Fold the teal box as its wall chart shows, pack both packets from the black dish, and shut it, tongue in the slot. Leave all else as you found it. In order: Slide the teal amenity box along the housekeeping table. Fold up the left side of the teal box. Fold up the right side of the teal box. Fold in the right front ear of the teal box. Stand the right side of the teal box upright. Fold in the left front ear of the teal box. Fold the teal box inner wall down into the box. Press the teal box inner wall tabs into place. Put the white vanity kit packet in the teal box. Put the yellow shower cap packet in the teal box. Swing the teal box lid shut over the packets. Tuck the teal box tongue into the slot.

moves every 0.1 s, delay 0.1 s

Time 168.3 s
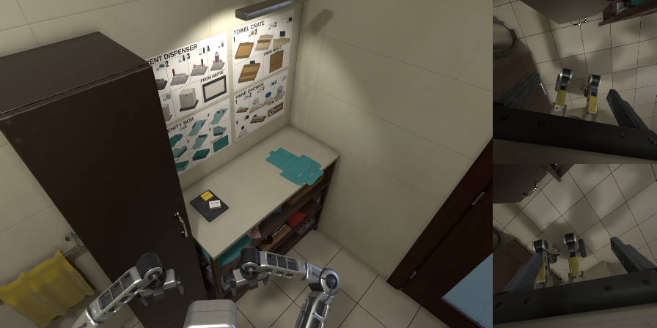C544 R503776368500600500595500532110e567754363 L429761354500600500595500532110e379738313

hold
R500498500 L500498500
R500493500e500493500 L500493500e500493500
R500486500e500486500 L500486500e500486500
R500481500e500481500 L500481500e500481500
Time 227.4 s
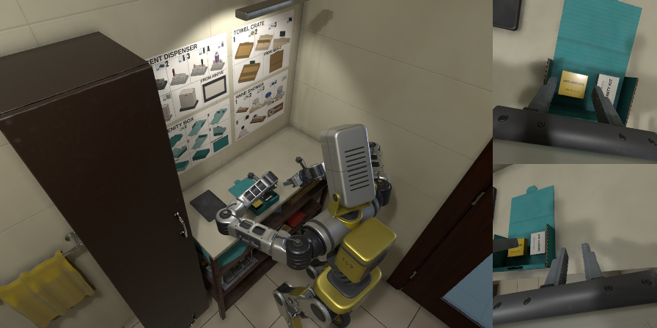C544 R550788510445575538567511574023e646739516 L513791489476593527575500566057e481740418

R467502479508507499500 L466496504518495483497
R476516489506504499500 L458503504521494480500
R488531499 L458503504521493480497
R496525503 L462505506519493479500
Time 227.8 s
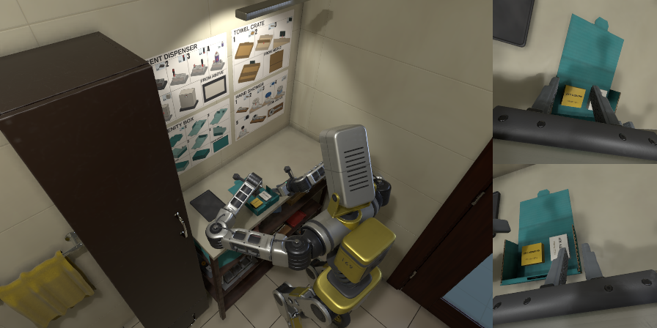C544 R536791502452571551573501568023e621744516 L500786490493588546567470568051e473742400

R499512501 L465507508515492477497
L471510509509491474500
R501501501 L476512511504491472497
R501500501 L479513514502492471500
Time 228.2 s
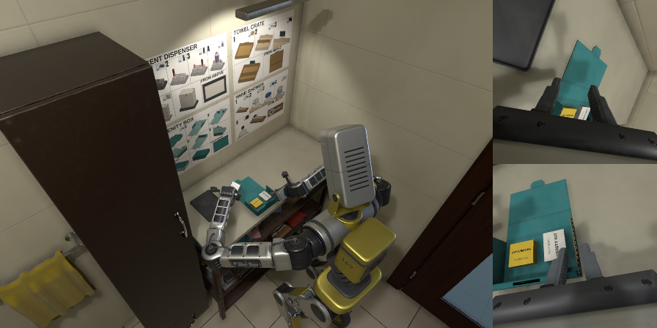C544 R535798503452571552573501568023e621748515 L486788493513576564546438564045e472749386

L479514515501492471497
L480514516501491471500
L483513515501492473497
L490508509501495483500
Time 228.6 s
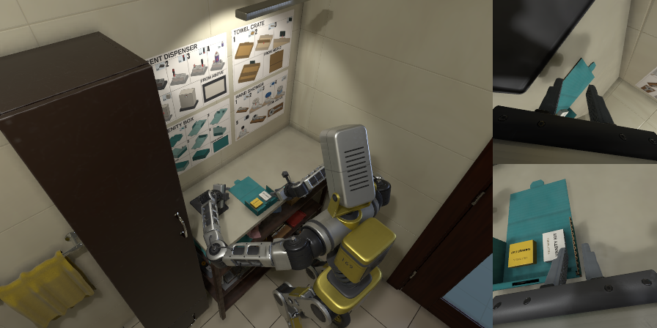C544 R536798503452571551573501568023e621748515 L475795500538561570500425566039e475757393

L497503503501498495497
hold
L500500499499500500497
L499500500499500500500
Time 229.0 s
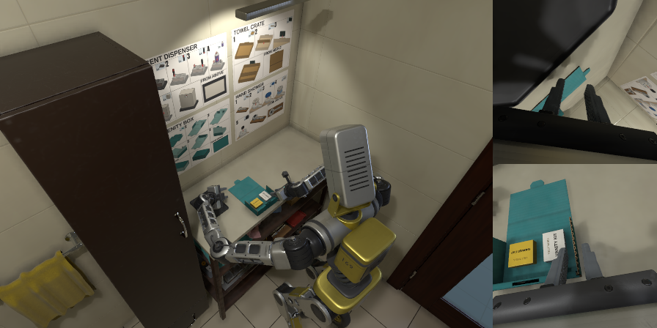C544 R536798503452571551573501568023e621748515 L473797503543554572486425564033e478760397

L500500500500500500497
hold
L500500500500500500497
hold
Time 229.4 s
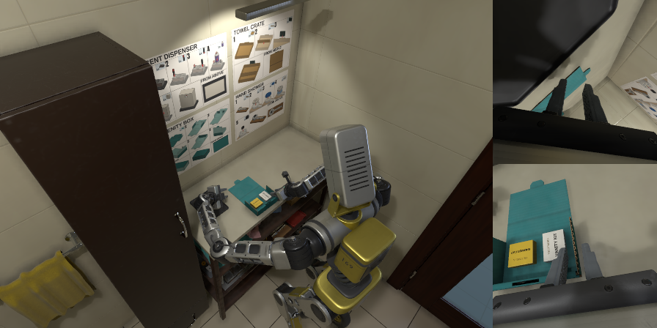C544 R536798503452571551573501568023e621748515 L473797502543554572486425565027e478760397

L500500500500500500497
hold
L500500500500500500497
hold
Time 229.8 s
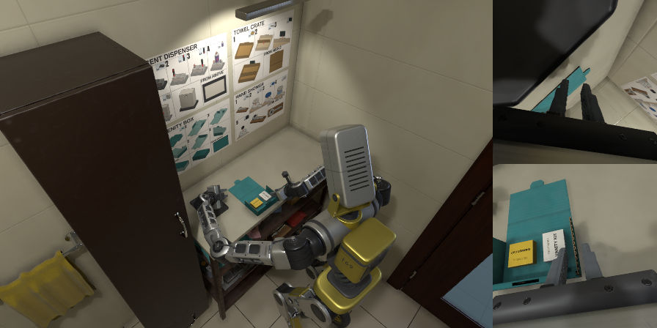C544 R536798503452571551573501568023e621748515 L473797502543554572486425565021e478760397

L500500500500500500497
hold
L500500500500500500497
hold
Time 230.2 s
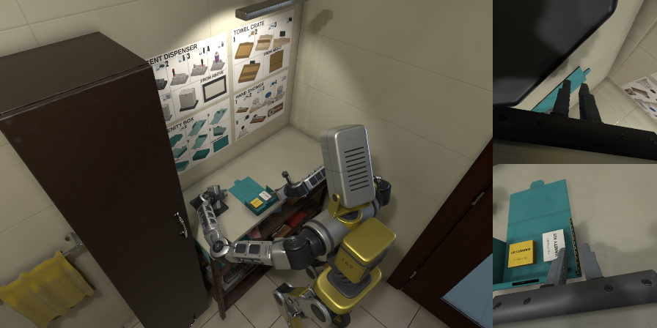C544 R536798503452571551573501568023e621748515 L473797502543554572486425565015e478760397

L500500500500500500497
hold
L500500500500500500497
hold
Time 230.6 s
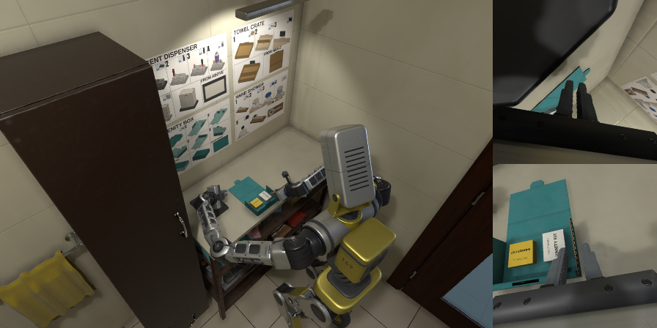C544 R536798503452571551573501568023e621748515 L473797502543554572486425565008e478760397

R500500500500500500476
hold
hold
hold
hold
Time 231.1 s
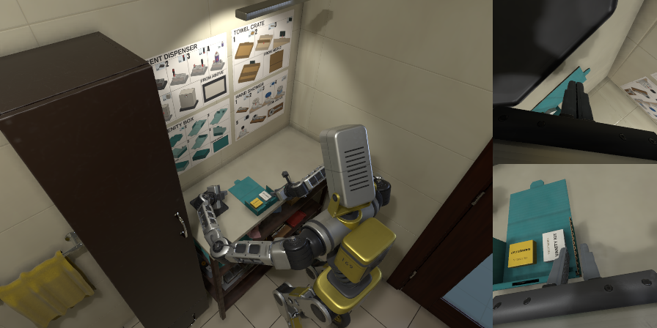C544 R536798503452571551573501568004e621748515 L473797502543554572486425565000e478760397

hold
hold
R500500500502500502500
R501499501505501505500
R501498499507501506500e493488502
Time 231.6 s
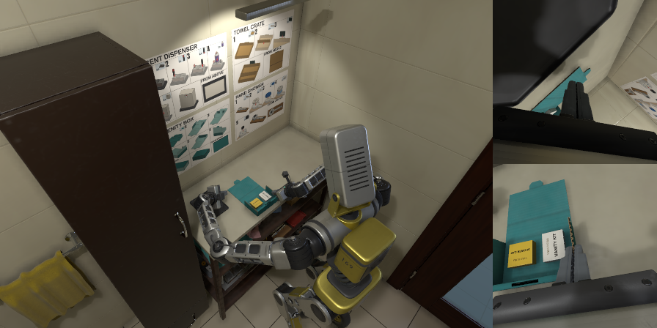C544 R536798503451570552573501568002e621748515 L473797502543554572486425565000e478760397

R500497495507500507500e476460503
R500497495507499507500e459435498 L500501501
R503498497509500507500e440422482 L506505507501501499500
R505497500510501507500e433430465 L514508515502502498500
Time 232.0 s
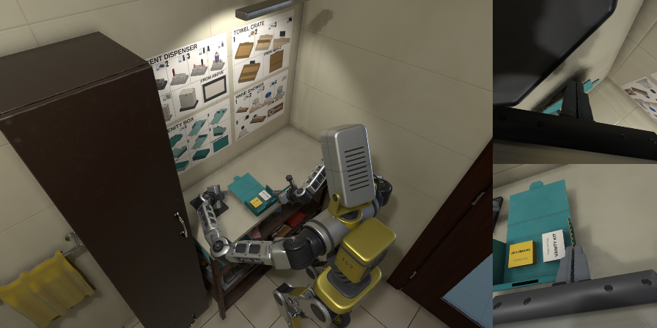C544 R536797501443558559573502568002e611732515 L473797503543554572486425565000e478760397

R504498503507501505500e455459470 L522506522
R502499504502501501500e484484487 L526502525
R500502503496501496500 L519497521496497496500
R498504503491500492500e513492505 L506493512490493490500
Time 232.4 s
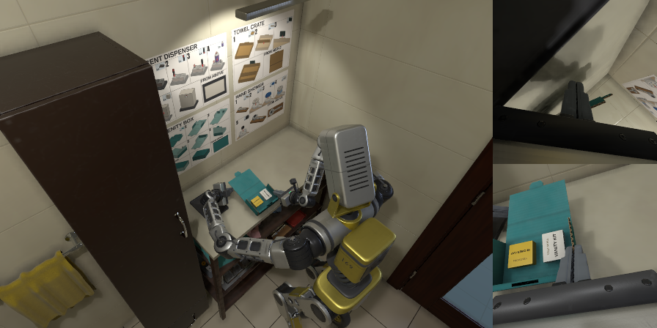C544 R537796502440547564574501568002e593713505 L482799511546552572486424564000e482762405

R496506503488500489500e520494510 L503485500485491487500
R497507502488499489500e521497511 L509478491480490486500
R498506501490499491500e515500508 L515475484477488487500
R499505500493499493500e509502505 L520476480475487488500
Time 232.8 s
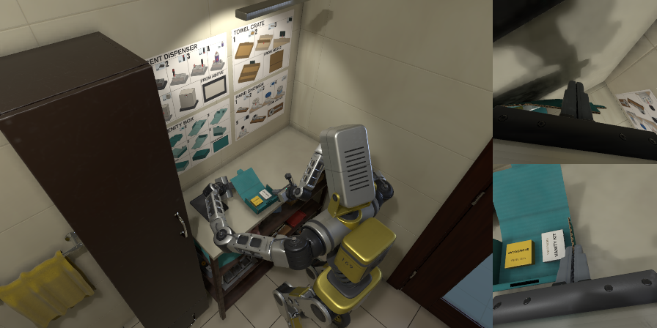C544 R536797504448564556574502567002e600710508 L485793512547559566465444575000e480756407

R499505499e505505504 L525480474473487489500
R500505499499499498500e503508503 L529485469472487490500
R500505499e501507502 L529481472472488493500
L527473480472489496530
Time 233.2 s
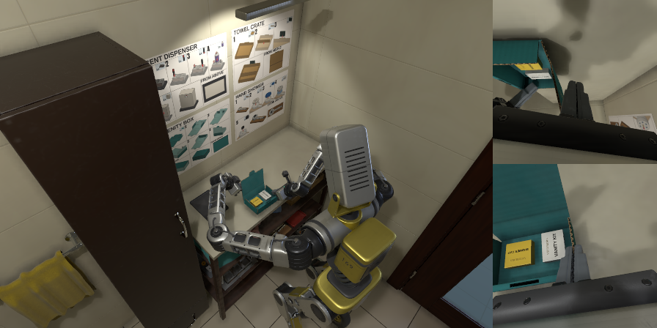C544 R535798504451570552574502567002e603711510 L496784501546575548443483580000e474744403

L525480491474493500500
R501505500 L524494500476499503540
L524506504477503503540
L525514504478504503540
